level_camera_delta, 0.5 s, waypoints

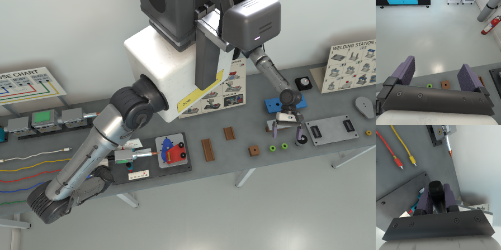R -423 1207 388, -29 56 78, 7 -80 60, 26. L 433 1091 453, -5 56 -83, -99 6 10, 94. Base. Camera 1411, -1 91 42, 100 1 0

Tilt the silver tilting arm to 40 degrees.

R517461503491501549475 L500500500 B500500500
